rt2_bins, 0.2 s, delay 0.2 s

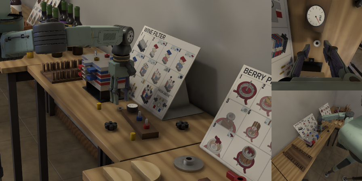R 646 13 54, 0 0 -100, -84 -55 0, 42. Base. Camera 664 -1549 655, 2 94 -34, 100 -1 3

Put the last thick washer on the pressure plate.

0 128 128 121 127 127 128 250 128 128 128
